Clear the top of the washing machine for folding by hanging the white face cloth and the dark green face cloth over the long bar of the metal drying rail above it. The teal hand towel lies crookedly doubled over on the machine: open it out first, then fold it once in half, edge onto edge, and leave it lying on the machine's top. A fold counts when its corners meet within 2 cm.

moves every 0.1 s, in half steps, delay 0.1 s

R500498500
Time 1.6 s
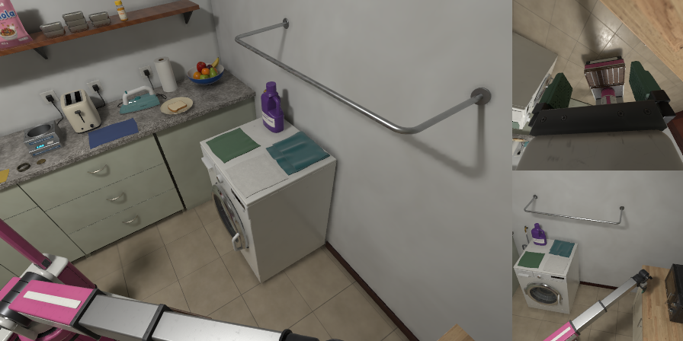C542 R524695283500600500474500403094e501655291

R498500514500496500500
R496502538500490500497
R493504568500480500500
R489506596500474500500
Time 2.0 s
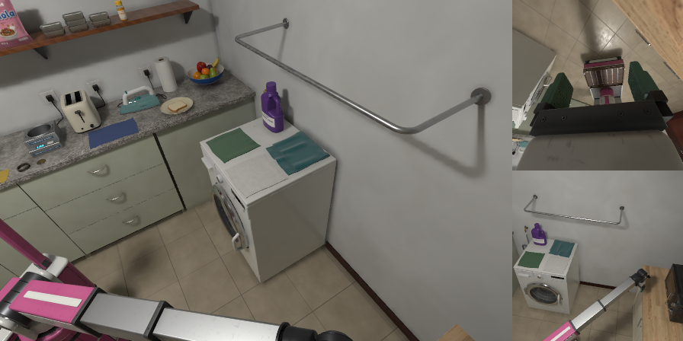C542 R523696289500600500479500402091e500655294

R487508616500468500500
R486508626500466500496
R486508628500464500500
R486510628502464500500
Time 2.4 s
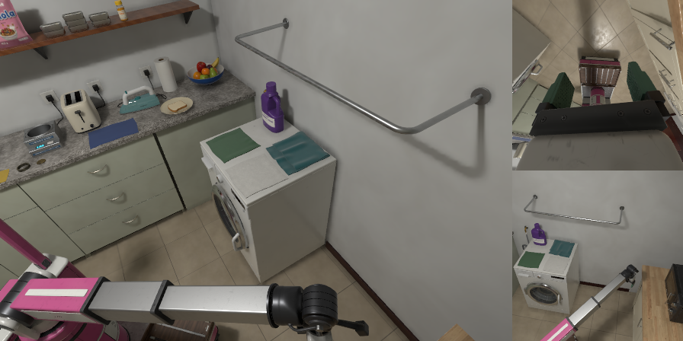C542 R520698318500600499507499400087e496657322

R486510628502464500500
R486508628500464500496
R486508628500464500500
R486510628502464500500
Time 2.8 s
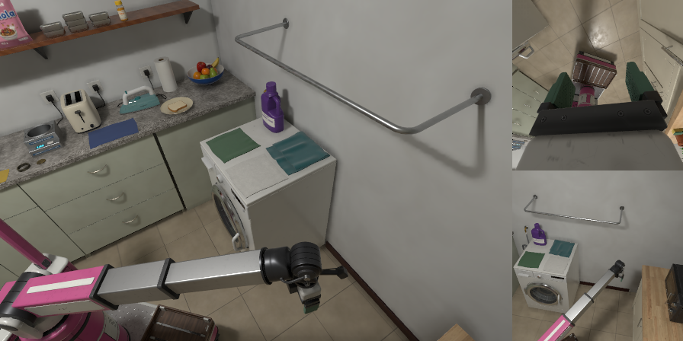C542 R517700342501600499530499405083e493659341

R486510628502464500500
R486508628500466500496
R486508628500466500500
R486508628502464500500
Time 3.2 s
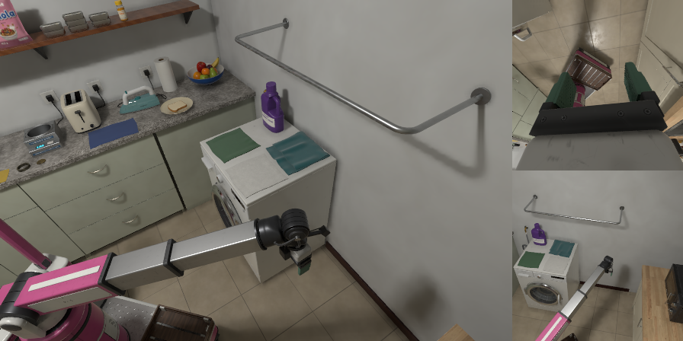C542 R513703374501600499557499418079e489662373

R486508626502464500500
R486508626502464500496
R486508628500464500500
R486508628500464500500
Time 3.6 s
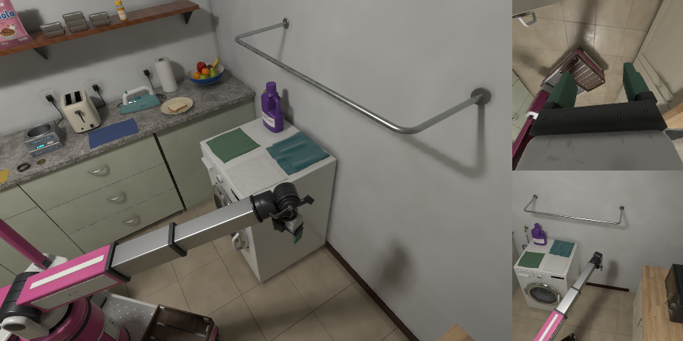C542 R510705398501600500575499434075e486664391

R486508626502464502500
R486510626502464502495
R486510628502466500500
R484510628502466500500
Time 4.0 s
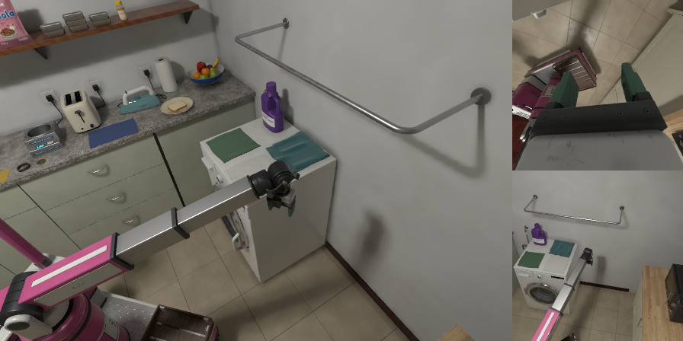C542 R506708430500600500591500459070e483666423

R484510626500464500500
R486512626500464500496
R486514624502464500500
R486518622502464500500
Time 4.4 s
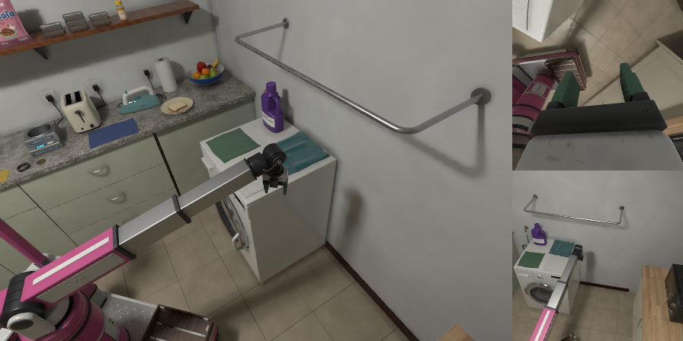C542 R502711458500600499599500485066e480669448

R488522620502466500500
R489524618502466500496
R489526614502466500500
R487530614500468500500
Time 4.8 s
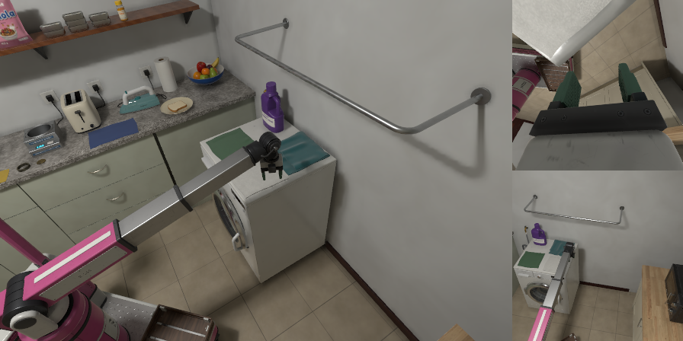C542 R499717484500600500599500511062e478674471

R489532612500468500500
R489534612502466500497
R489534608502468500500
R489530602500470500500
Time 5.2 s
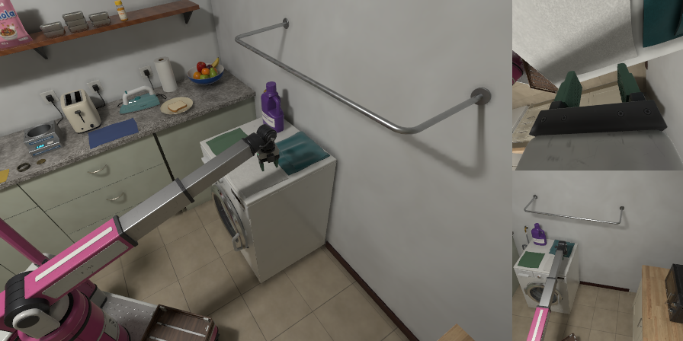C542 R496725508500600500594500535059e476681494

R493524582500476500500
R493518558502484500500
R496508530502490500500
R498500510
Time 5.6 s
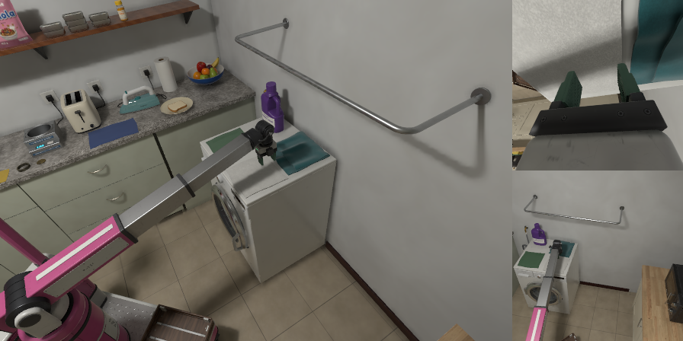C542 R495729522500600500588500547059e475685506

hold
R500496498
hold
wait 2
R502494496
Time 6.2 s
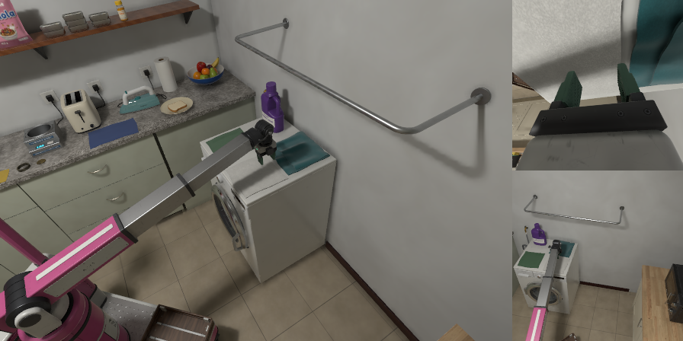C542 R495729522500600500588500548059e474685507

hold
R500494496
hold
hold
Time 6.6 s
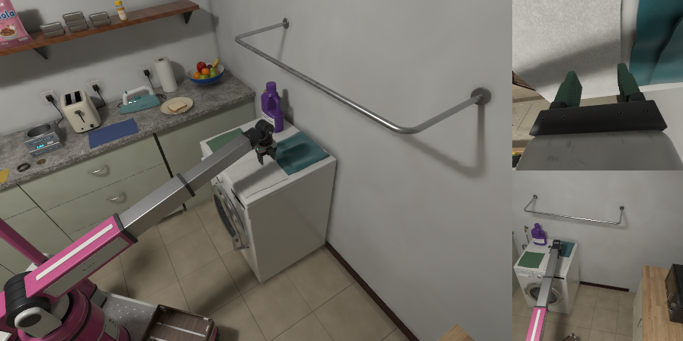C542 R495729522500600500588500548059e475685507

R500516500
R500536500500502500500
R502546500
R502546500500502500500
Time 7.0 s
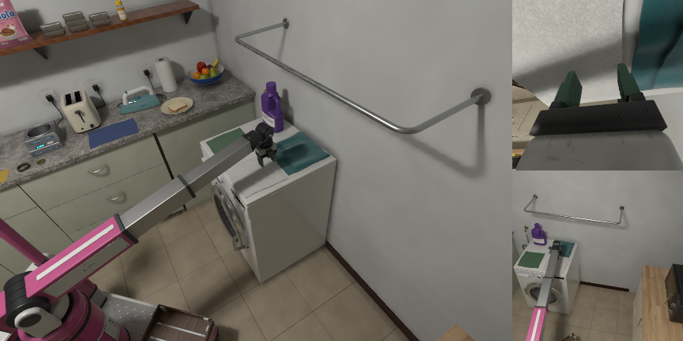C542 R495735522500600500588500547059e475691507

R500538500
R500526500
R500518500
R500516498
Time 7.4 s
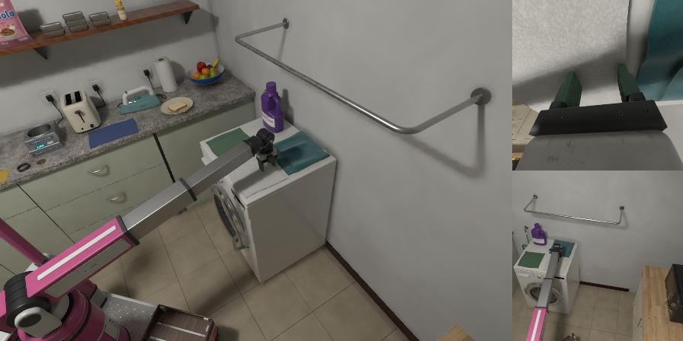C542 R495742523500600500588500547059e475696507

R500510498
R500502498
R500500498500502500490
R500500498500502500490
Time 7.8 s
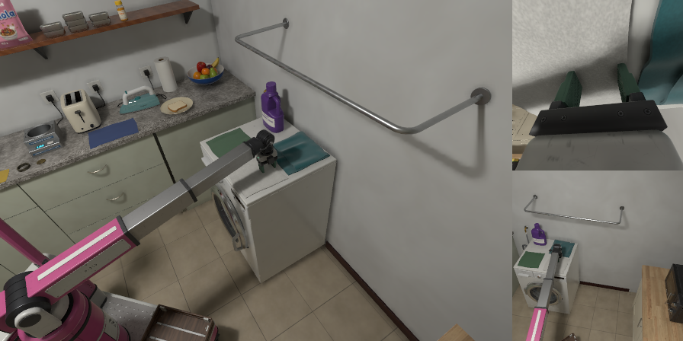C542 R495744523500600500589500546059e475698507

R500500498500500500490
R500500498500500500496
hold
hold
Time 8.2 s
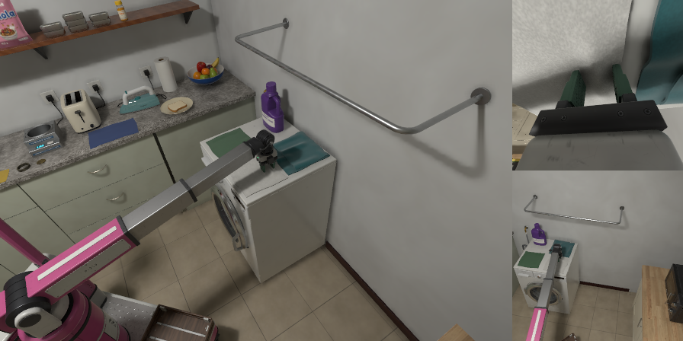C542 R495744523500600500589500546046e475698507

R500500498500500500490
hold
R500500498500500500497
hold
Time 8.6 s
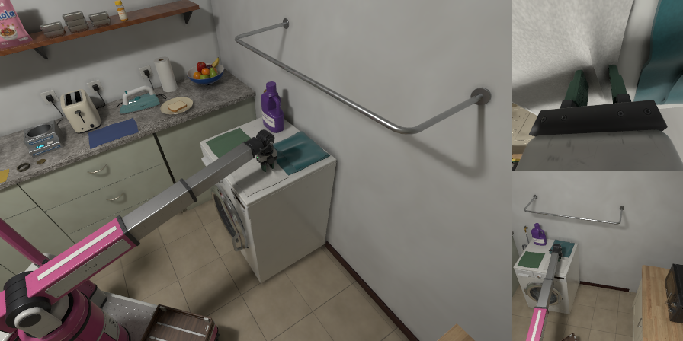C542 R495744523500600500589500546033e475698507

R500500498500500500490
hold
R500500498500500500497
hold
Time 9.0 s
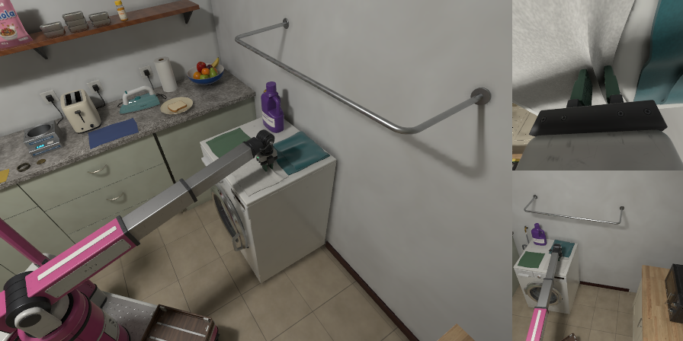C542 R495744523500600500589500546020e475698507

R500500498500500502490
hold
hold
R500500498500500500494
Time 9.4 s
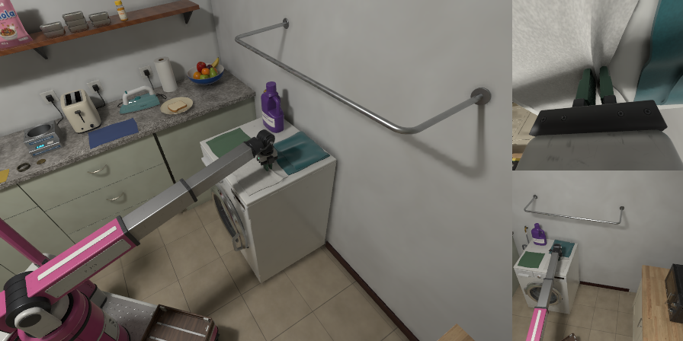C542 R495744523499600500589501546011e475698507

R500500498500500500494
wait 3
R500500498500500500490
hold
hold
